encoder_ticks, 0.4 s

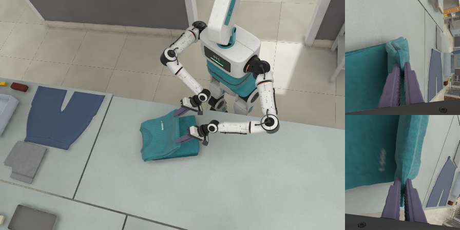R joints 106 -7 -116 95 -110 96 -130, 503 -30 989, 61 -44 -66, 51 -42 75, 8. L joints 81 51 -98 105 -142 24 138, 620 109 989, 70 -51 -50, 39 -32 86, 8. Torso joints 400. Base. Camera 853 708 2540, -19 -43 -88, -72 67 -18
3252,1965,723,3128,793,3142,572,8,2974,2628,929,3240,430,2327,3619,8,400,0,0,2048

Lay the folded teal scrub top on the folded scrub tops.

3216,1934,726,3112,805,3138,601,5,2951,2669,913,3263,438,2305,3590,5,400,0,0,2048
